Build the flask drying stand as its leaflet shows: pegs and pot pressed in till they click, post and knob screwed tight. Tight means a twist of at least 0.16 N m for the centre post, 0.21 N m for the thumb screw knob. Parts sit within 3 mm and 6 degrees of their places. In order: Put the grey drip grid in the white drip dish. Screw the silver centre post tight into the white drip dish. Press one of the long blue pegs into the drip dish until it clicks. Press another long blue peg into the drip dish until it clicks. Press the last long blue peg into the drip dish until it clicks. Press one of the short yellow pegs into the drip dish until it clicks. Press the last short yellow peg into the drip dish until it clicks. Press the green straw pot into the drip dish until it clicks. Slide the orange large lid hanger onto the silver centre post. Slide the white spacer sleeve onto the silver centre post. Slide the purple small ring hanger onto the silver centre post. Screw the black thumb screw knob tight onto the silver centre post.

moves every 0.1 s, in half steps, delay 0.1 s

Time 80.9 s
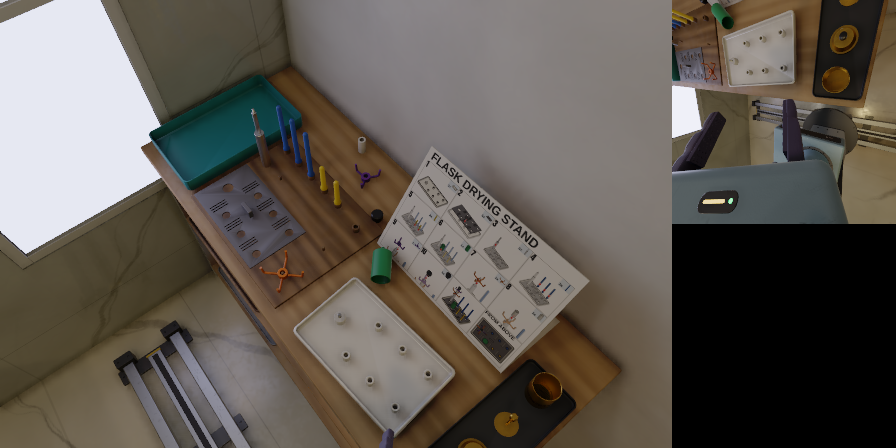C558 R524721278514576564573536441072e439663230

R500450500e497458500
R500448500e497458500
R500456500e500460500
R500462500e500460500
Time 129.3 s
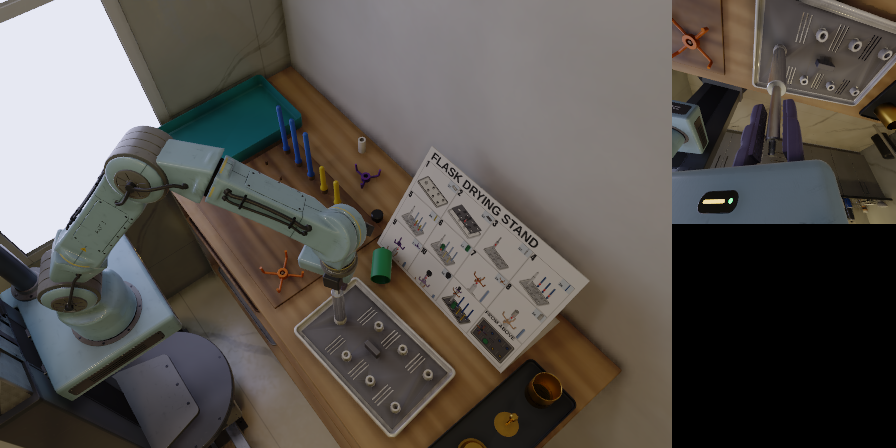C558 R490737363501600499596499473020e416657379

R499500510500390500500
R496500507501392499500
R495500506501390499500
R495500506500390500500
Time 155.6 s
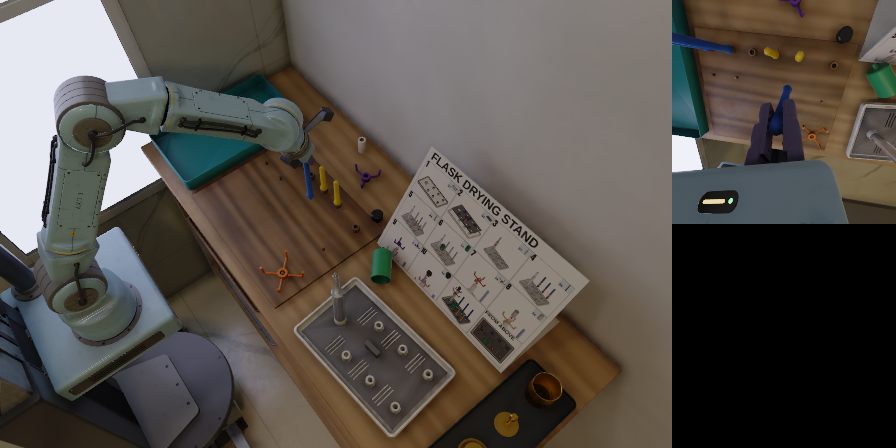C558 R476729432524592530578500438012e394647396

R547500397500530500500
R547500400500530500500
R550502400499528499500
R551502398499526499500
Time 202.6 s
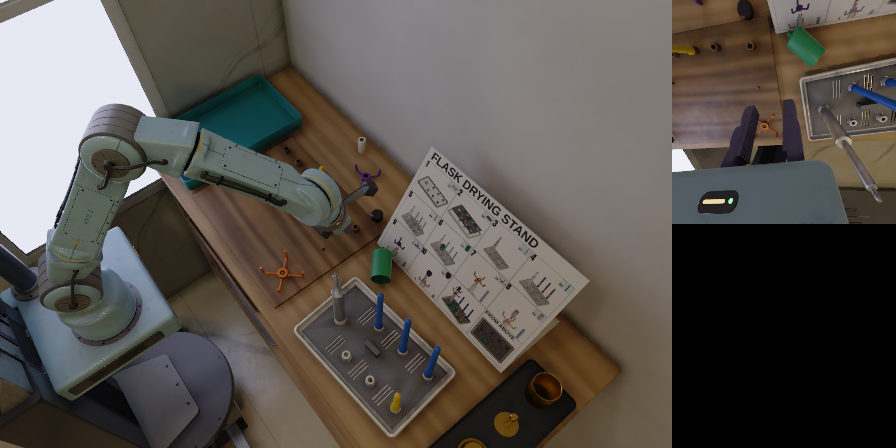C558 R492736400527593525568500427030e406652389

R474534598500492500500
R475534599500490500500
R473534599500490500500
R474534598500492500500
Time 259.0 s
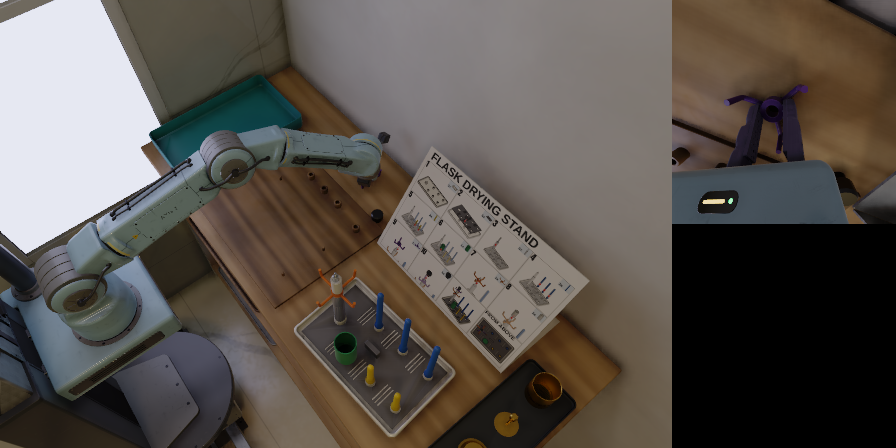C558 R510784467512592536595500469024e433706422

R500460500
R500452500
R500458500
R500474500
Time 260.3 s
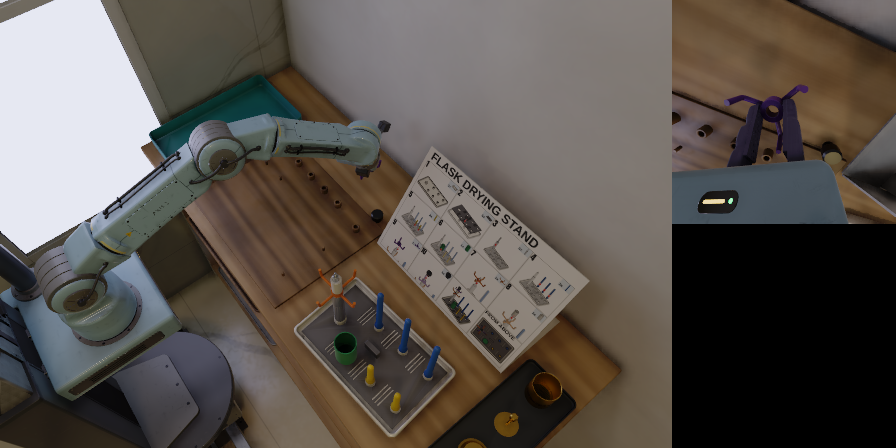C558 R509770463513592536594500466024e430697420

R483438420500520500500
R481438413500524500500
R481440410499528501500
R481444408499530501500
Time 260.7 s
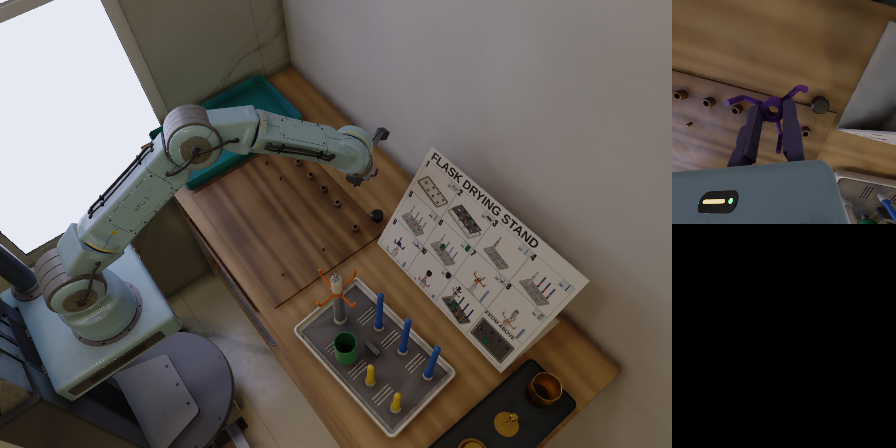C558 R505757446519592534587500451024e424679414

R480446406499530501500
R481446405499530501500
R481444405500530500500
R481446405500530500500
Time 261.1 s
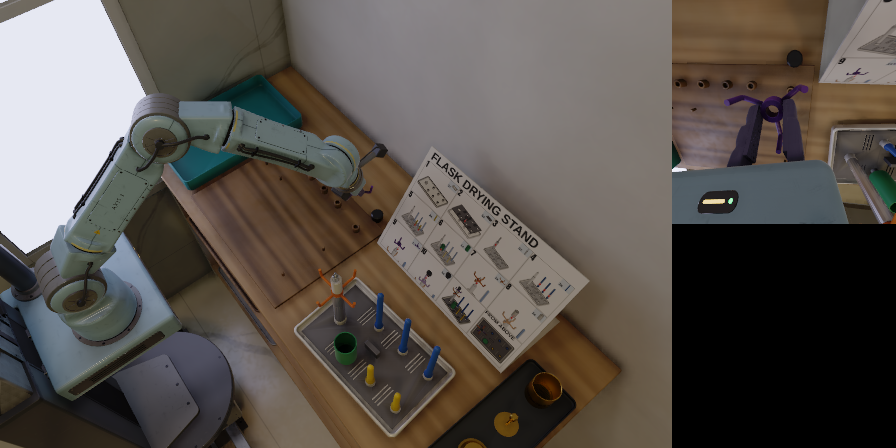C558 R501745425526592529574500433024e415665407

R481446405499532501500
R481446405499530501500
R480446406500530500500
R479446403500530500500
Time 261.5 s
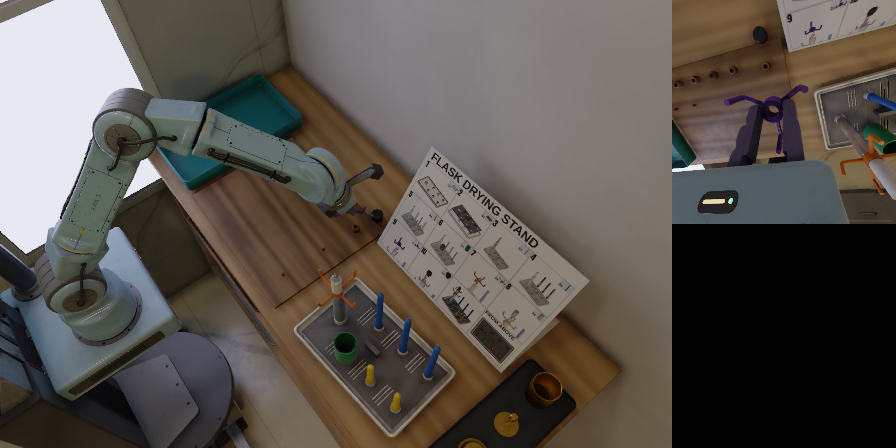C558 R496733404532592522557500418024e406655400

R481446405500530500500
R479446403499530501500
R479452401499532501500
R479462401500530500500
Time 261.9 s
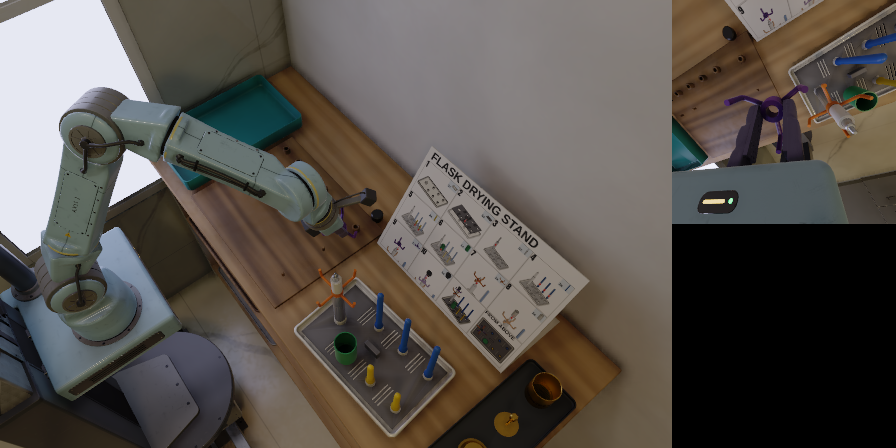C558 R491720380536592514533501406024e397648392

R481480408500520500500
R482496422500512500500
R487506445
R493506466500504500500e500496482
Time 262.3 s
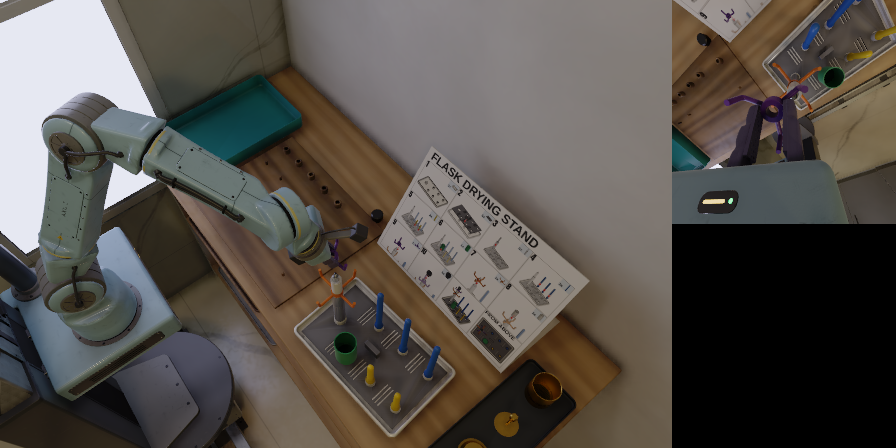C558 R487718364538592510523501403024e396646387

R498504485
hold
hold
R500500500
hold
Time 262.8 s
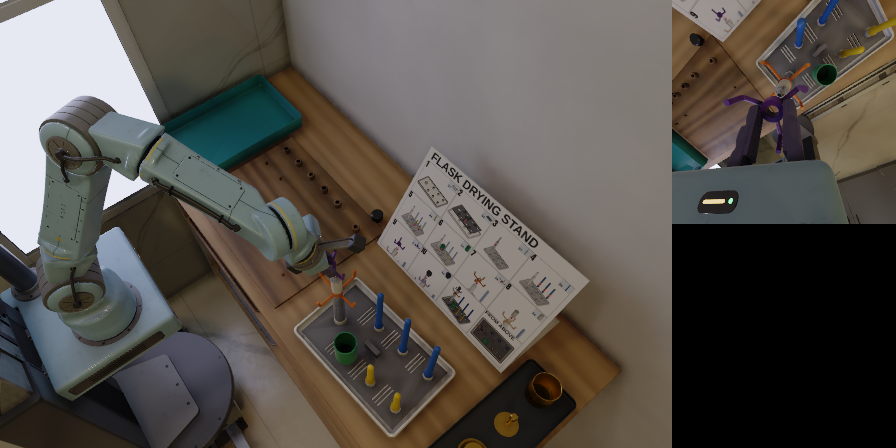C558 R487718361538592509522501402024e396645385

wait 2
R504506498
R508514497
R511520497
R510520498
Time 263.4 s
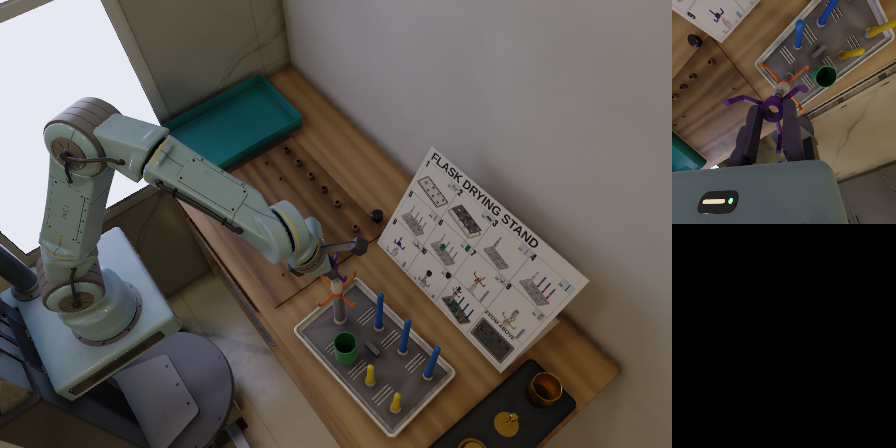C558 R488721361537592509522501402024e398646385

R507518498
R501516499
R500516500
R500516500
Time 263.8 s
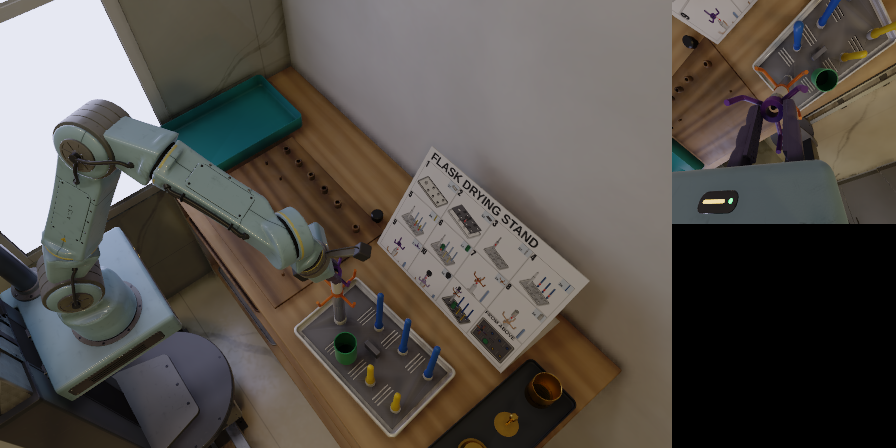C558 R489725360538592509522501402024e400647385

R500516500
R500516500
R500516500
R501514499
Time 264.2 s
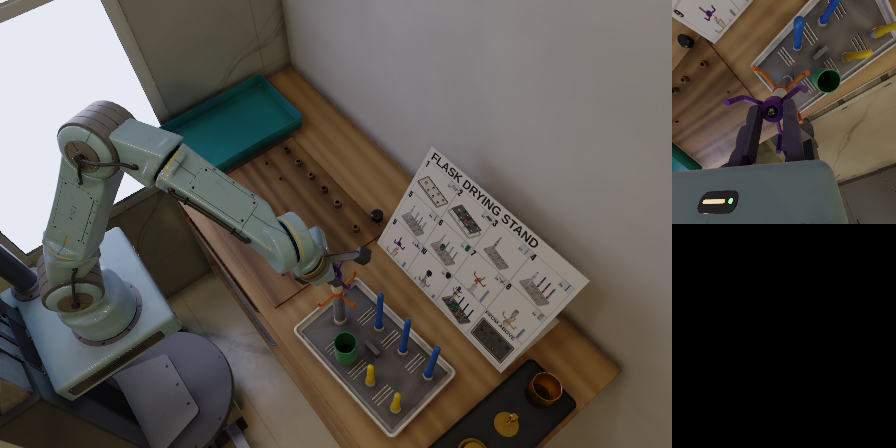C558 R489728360538592509522501402024e401648385

hold
hold
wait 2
R500502500500500500514
hold
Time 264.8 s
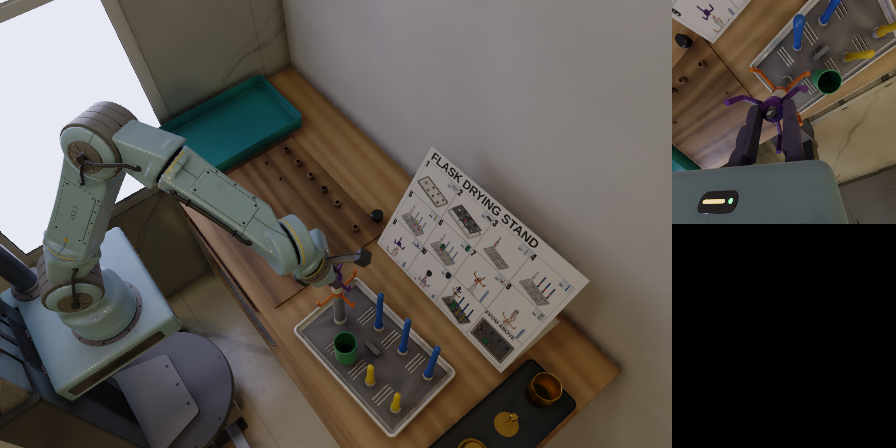C558 R489729360538592509522501402024e402648385

hold
hold
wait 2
R498494496
R498486493
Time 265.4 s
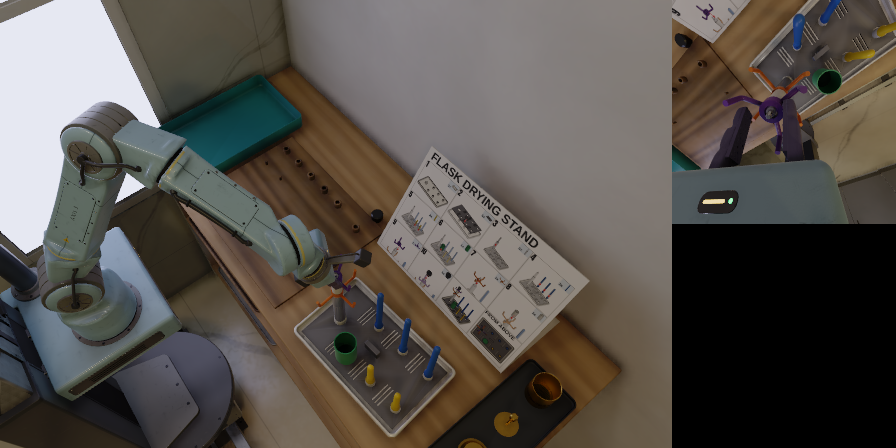C558 R489729360538592509522501402038e402648385

R491468492
R481454497500496500512
R470456519499474501500
R463470542499448504500
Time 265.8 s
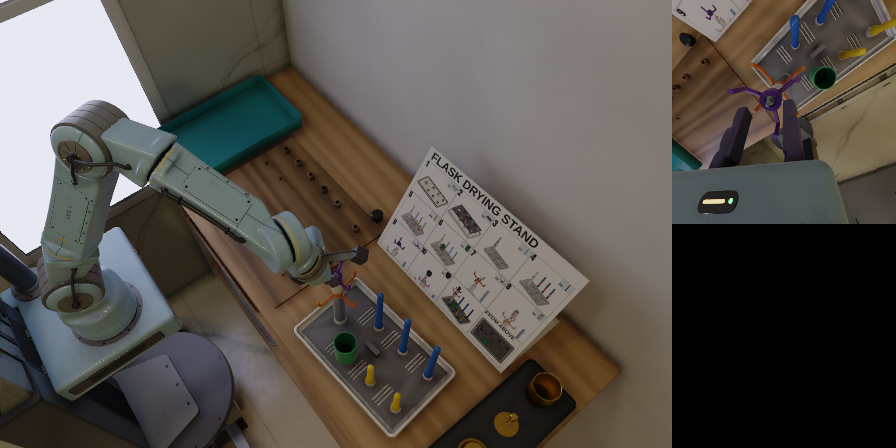C558 R487723359538592510523501403041e398646384

R462488563497432506500
R468502571496424504500
R479512562494420503500
R489514542494422500500
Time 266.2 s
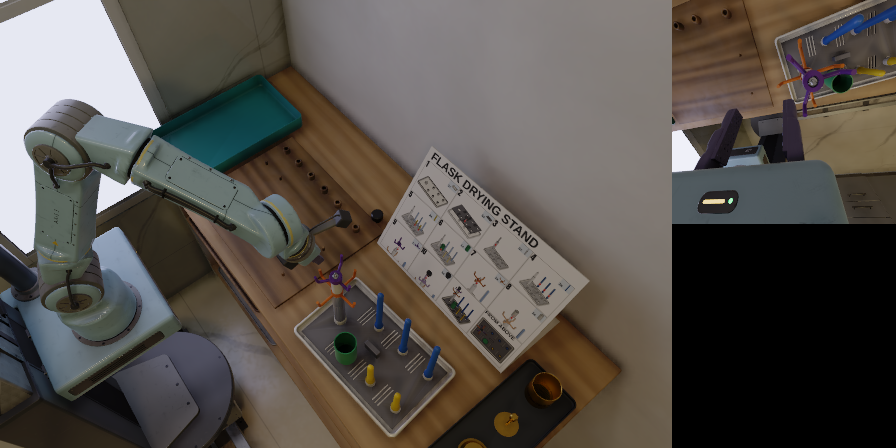C558 R479720373525594524570500428050e393643380

R497518533496420499500
R502520531496420499500
R505524534493422499500
R506526535493422499500
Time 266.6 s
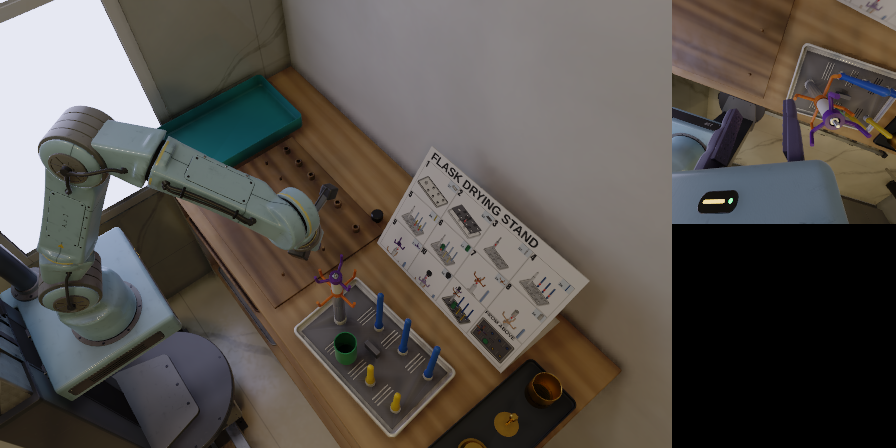C558 R478724380509595530598497480050e400647379

R508528536494422497500
R509528532494422497500
R507528534494422497500
R509528532494424497500
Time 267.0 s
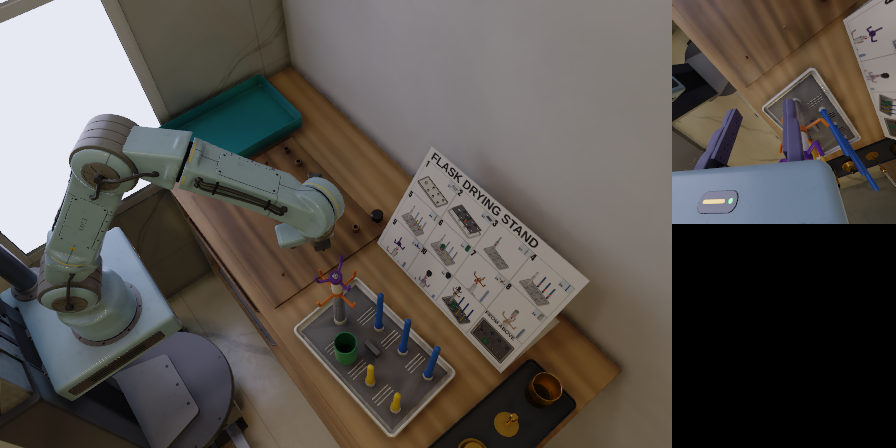C558 R480729387493597525592496538050e409652380

R509530532494422497500
R509528532493422496500
R510528533493422496500
R512528532494422497500
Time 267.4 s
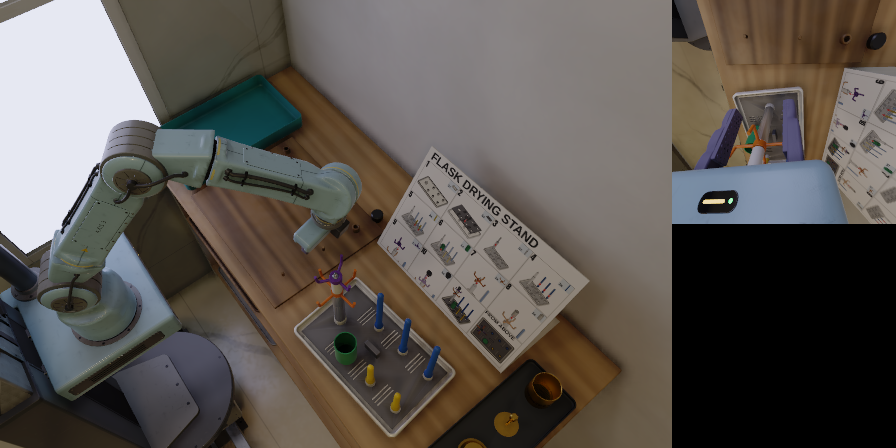C558 R482735394484598515561498579050e414656382

R512528532497424497500
R512528532501422496500
R512528532505422494500
R513528533505422494500
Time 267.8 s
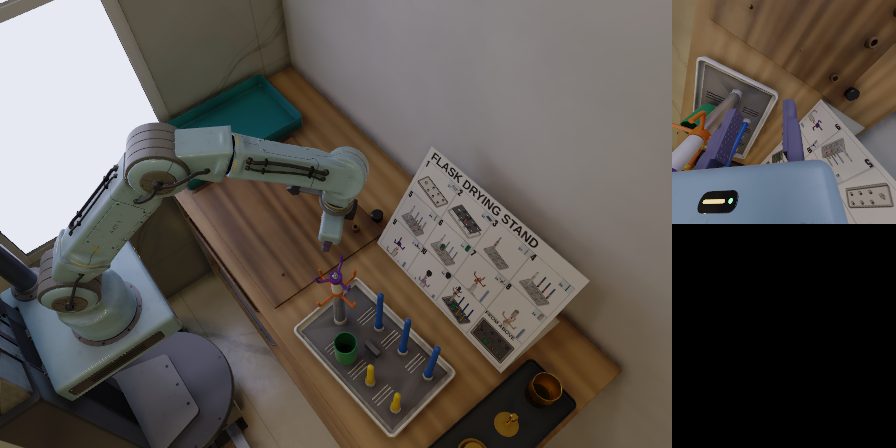C558 R484741401481598502506499600050e419662385

R513528533505424494500
R512528535505424494500
R513528533507422495500
R513526533507422495500
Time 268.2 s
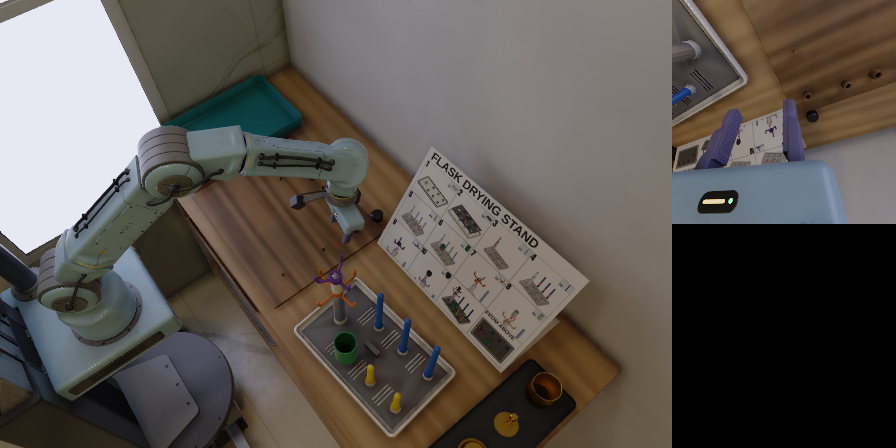C558 R487747408486599496449496586050e423666387

R513528533507422493500
R513526533507424493500
R514526532507424495500
R517526529507424495500
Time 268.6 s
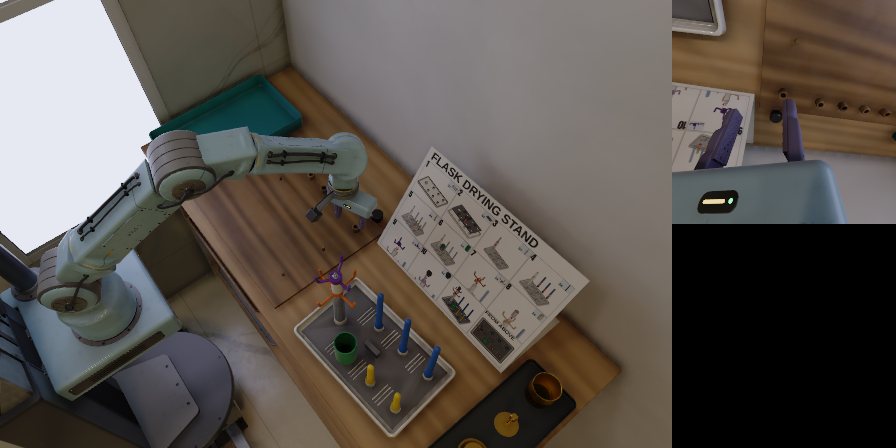C558 R490753416493600494410496542050e426669388

R517522526505422494500
R518524525505422494500
R533536532507426495500
R546550539507432498500
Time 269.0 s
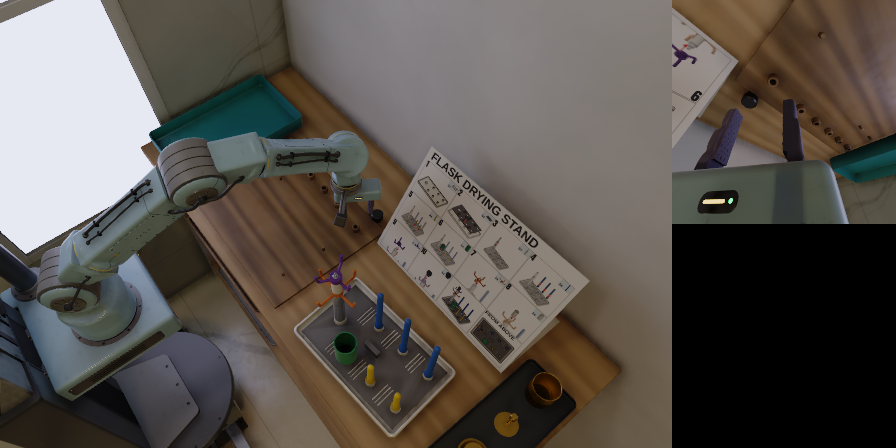C558 R494758422499600495401499485050e430674388

R554554535506440503500
R555548528504446501500
R543536518503460500500
R526520510503478500500
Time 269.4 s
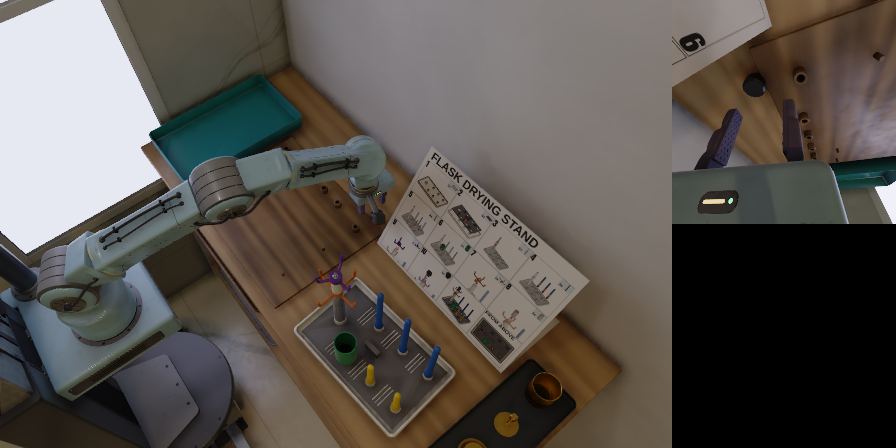C558 R505769429500600499419500441050e440690390

R513508504503490500500
hold
hold
hold
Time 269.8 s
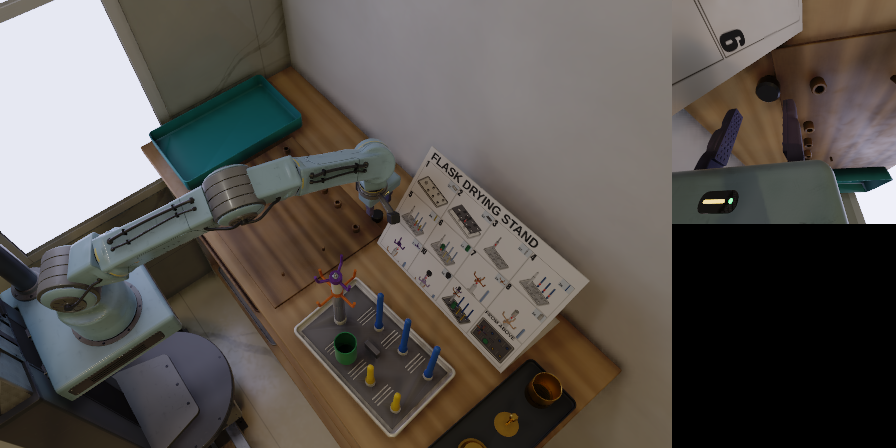C558 R509772430500600500426500433050e442695391

hold
R501506499500494500500
R501512499500488500500
R504524498500484500500
R504534498500486500500
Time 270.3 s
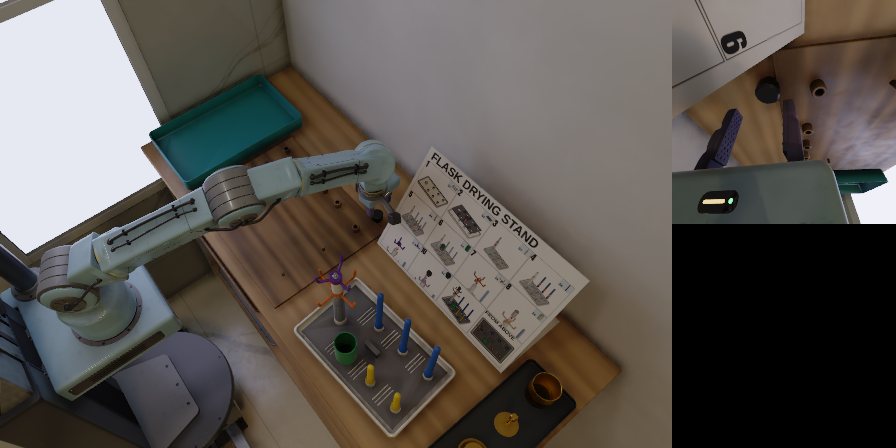C558 R509774430500600500430500429050e443697391

R504536501500492500500
R504530504
R503520506
R503514503
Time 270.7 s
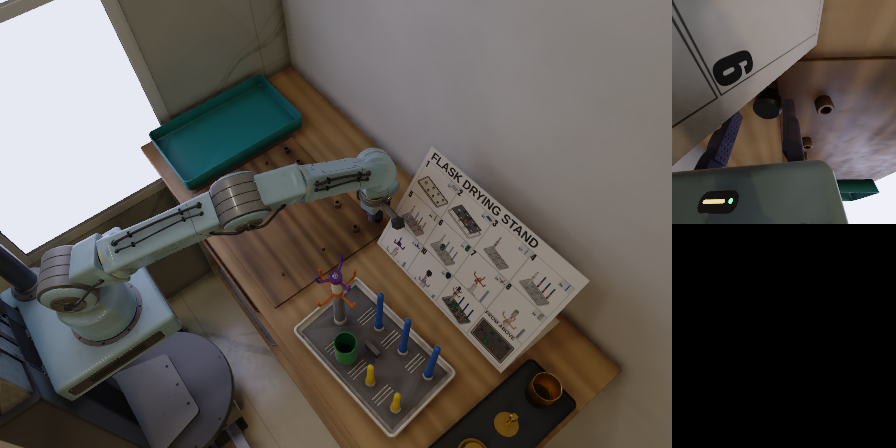C558 R510780430500600500434500425050e444701392

hold
hold
R500498500500500500460
R500500500500500500460
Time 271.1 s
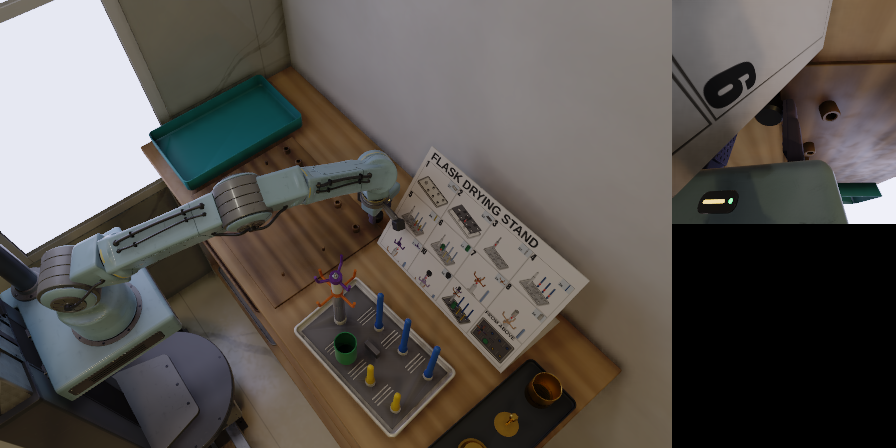C558 R510782431500600500434500425050e444702392

R500500500500500500460
R500500500500500500461
hold
hold
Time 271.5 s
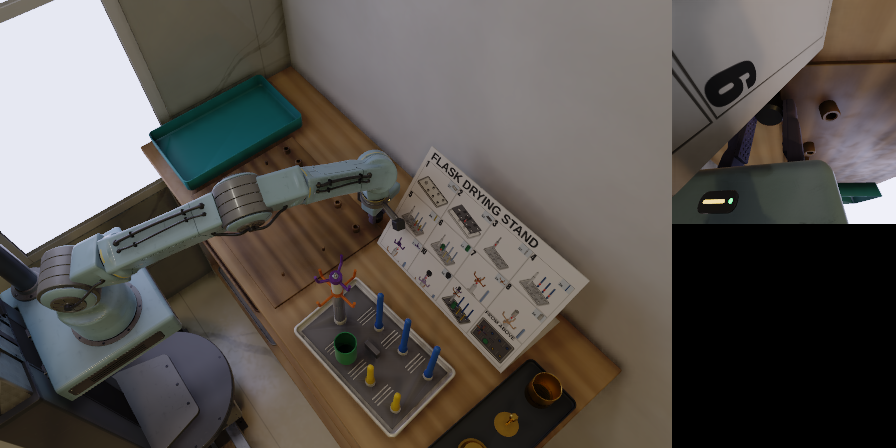C558 R510782431500600500434500425031e444702392

hold
hold
R500490500
R500476500
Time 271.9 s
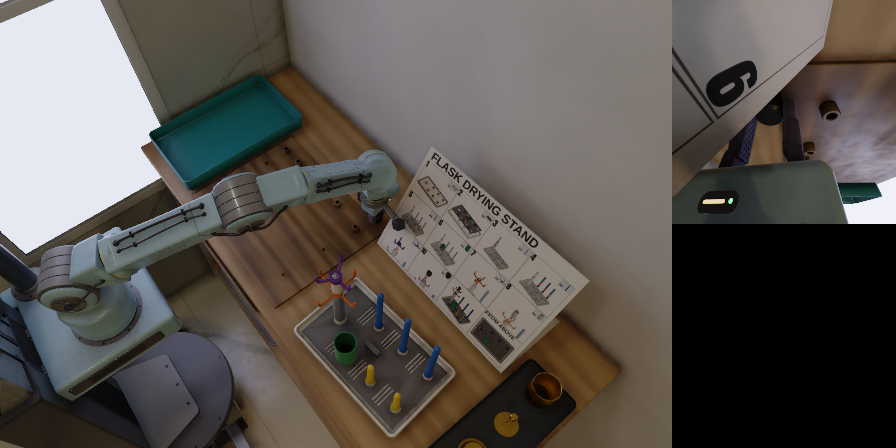C558 R510782431500600500434500425030e444703392

R499460501
R499452501
R500458500
R500472500
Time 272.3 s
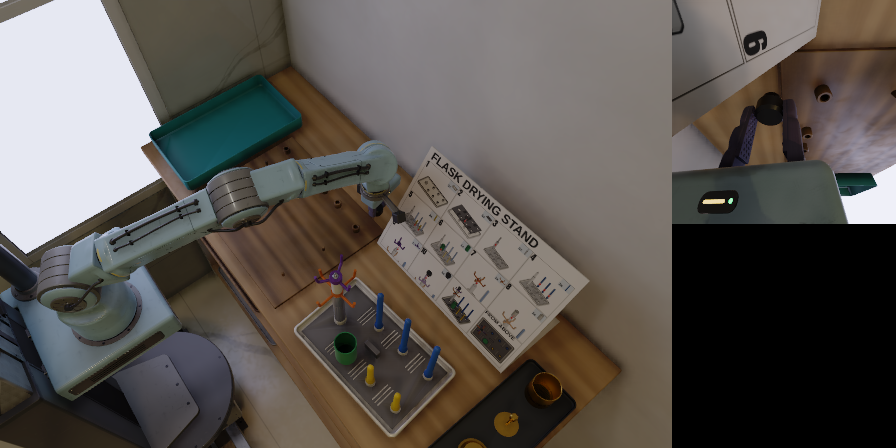C558 R510773431500600500434500425030e443698392

R500490500
R500496500
hold
hold
R497490492
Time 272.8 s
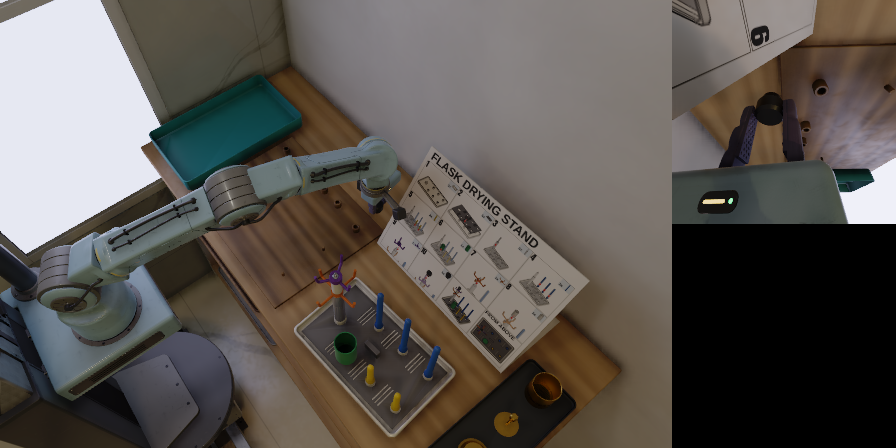C558 R510771431500600500434500425030e442697392

R493478481500502500500
R487458461500508500500e487456464
R480442447500512500500e479438452
R475428435500512500500
